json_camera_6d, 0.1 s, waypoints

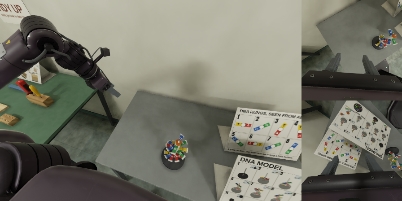R 623 207 253, 4 32 95, -91 40 -10, 72. L -162 -47 536, 38 42 83, 56 61 -56, 60. Base. Head 26 47. Camera 799, 0 -68 -73
{"right": {"position": [0.623, 0.207, 0.253], "rotation": [0.406, 0.860, -0.310, -0.913, 0.396, -0.098], "gripper": 0.072}, "left": {"position": [-0.162, -0.047, 0.536], "rotation": [0.735, -0.678, 0.004, 0.561, 0.606, -0.563], "gripper": 0.060}, "base": [0.000, 0.000, 0.000], "head": [0.455, 0.820]}

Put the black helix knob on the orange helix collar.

{"right": {"position": [0.607, 0.218, 0.263], "rotation": [0.129, 0.904, -0.408, -0.991, 0.129, -0.028], "gripper": 0.069}, "left": {"position": [-0.162, -0.046, 0.536], "rotation": [0.735, -0.678, 0.008, 0.563, 0.604, -0.564], "gripper": 0.060}, "base": [0.000, 0.000, 0.000], "head": [0.441, 0.819]}
